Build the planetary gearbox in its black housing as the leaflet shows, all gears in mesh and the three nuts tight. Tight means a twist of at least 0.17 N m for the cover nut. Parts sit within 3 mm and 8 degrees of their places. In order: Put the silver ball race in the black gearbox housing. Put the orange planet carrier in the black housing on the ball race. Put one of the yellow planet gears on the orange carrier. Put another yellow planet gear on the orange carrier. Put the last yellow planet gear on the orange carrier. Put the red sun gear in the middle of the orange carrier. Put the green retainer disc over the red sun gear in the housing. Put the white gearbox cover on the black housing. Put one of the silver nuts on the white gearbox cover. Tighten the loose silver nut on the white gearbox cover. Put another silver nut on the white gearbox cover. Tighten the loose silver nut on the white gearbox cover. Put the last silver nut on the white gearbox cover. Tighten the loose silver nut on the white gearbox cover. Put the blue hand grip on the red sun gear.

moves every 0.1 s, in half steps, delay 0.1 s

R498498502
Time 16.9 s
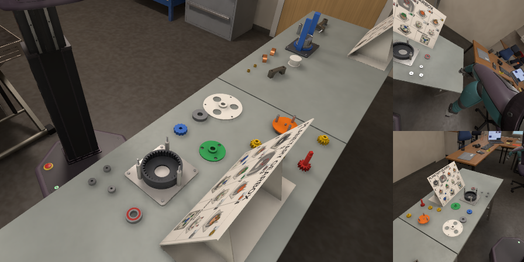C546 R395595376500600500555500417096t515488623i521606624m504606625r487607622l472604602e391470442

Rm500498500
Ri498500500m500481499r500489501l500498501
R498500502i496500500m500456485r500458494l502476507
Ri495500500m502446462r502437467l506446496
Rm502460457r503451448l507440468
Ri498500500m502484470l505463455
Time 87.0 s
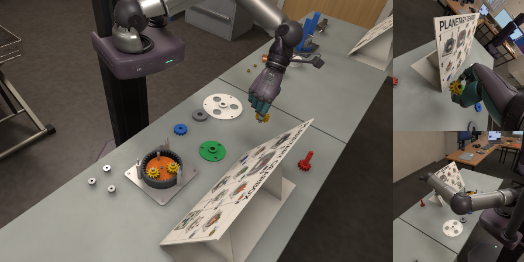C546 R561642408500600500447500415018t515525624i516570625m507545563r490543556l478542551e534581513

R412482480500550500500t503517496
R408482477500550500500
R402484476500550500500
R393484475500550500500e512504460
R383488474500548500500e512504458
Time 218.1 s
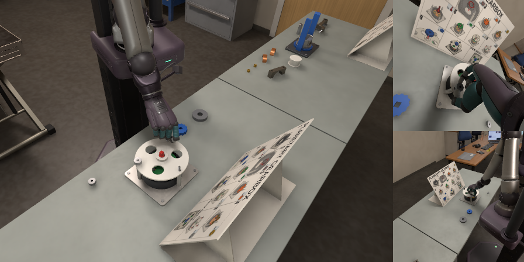C546 R491663400500600500555500417009t517530606i518563608m506545563r490543556l478542551e454528442

R498510502
hold
hold
hold
hold
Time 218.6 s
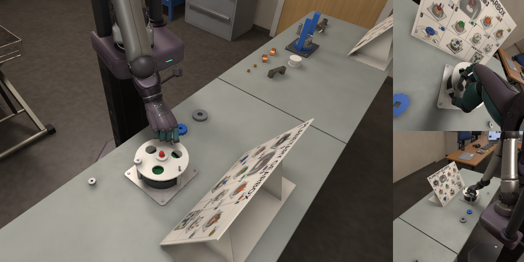C546 R491665400500600500555500417009t517530606i518563609m506545563r490543556l478542551e455529439

Rt500503499i500498499m500500501r500500501l500500501
Rt500498500i500504500m500500502r500499502
Rt499497500i501505500m500500503l500499502
Rt495498500i505503500m500500503r500499502l501499502
Rt490500500i509499500r500500502
Rt488502500i511496500m500500502r500500502l501500502
Rt492503500i508495500
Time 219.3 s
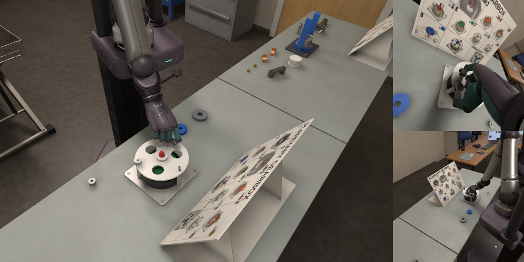C546 R491665401500600500555500417013t512528606i523567609m506545566r490542559l478541553e455529439

Rt498505499i502494499r500500501
Rt503507499i497493498m500500501r500500501
Rt505508499i495492498
Rt505506499r500500501l500500501
Rt505505499i497497499m500500501
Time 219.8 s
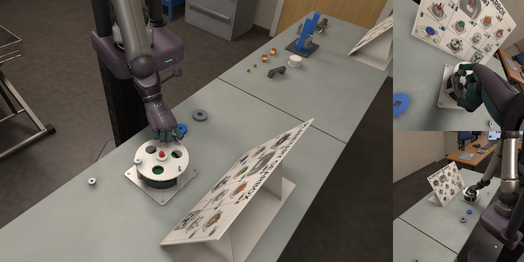C546 R491665401500600500555500417003t506534606i528558608m506545568r490542561l479541555e455529439

Rt506504498i497497498
Rt507504498i496497498
Rt507504498i495497498
Rt507504497
Rt506504497i495496497
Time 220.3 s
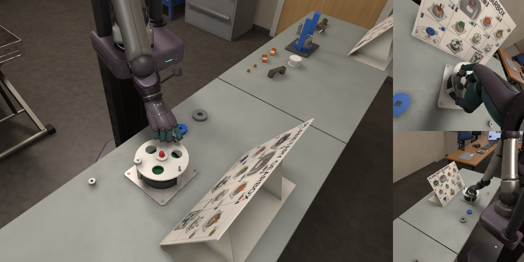C546 R491665401500600500556499417005t511533607i524561609m506545569r490542561l478541556e455529440

Rt505504497i496495497
Rt504505497r500500501
Rt501498499i498500499
Rt500497499i499503499
R498500500t499497500i500504500
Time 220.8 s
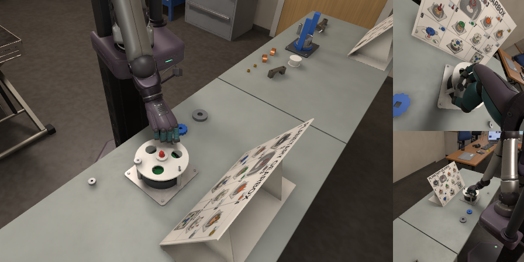C546 R491665400500600500556500417008t518531607i518564609m506545569r490542562l478541556e455529439

Rt496498500i503503500
Rt492500500i508500500
Rt488502500i511497500m500500501
Rt490503500i510496500
Rt495504500i504495500
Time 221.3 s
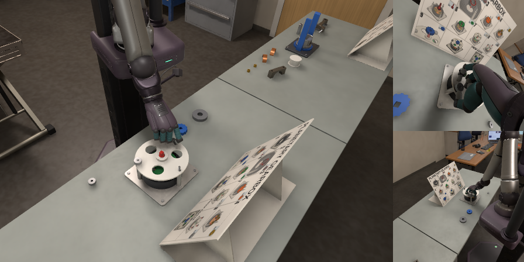C546 R491665400500600500555500417012t509529606i525566609m506545569r490542562l478541556e455529439

Rt502506499i499493499
Rt505508499i495492498
Rt506507499i496494498
hold
Rt506505498i497497498
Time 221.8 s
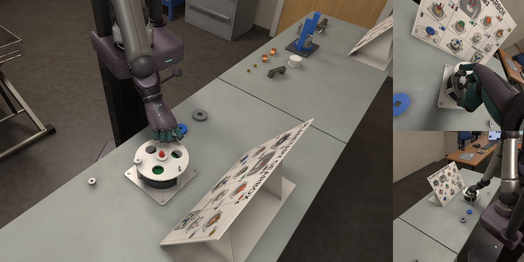C546 R491665401500600500555500417003t506534607i527558608m506545570r490542562l478541556e455529439

Rt506504498i496497498
Rt507504497i495497498
Rt507504497i495497498
Rt507504497
Rt506504497i496495497
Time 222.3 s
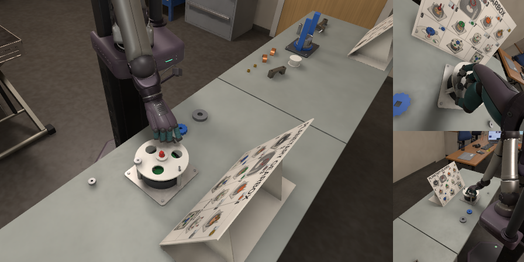C546 R491665401500600500556500417006t512532608i523562609m506545570r490542562l478541556e455529439

Rt505505497
Rt502499499i497500499
Rt501498499i499502499
Rt500497499i499505499
Rt498498499i502504500
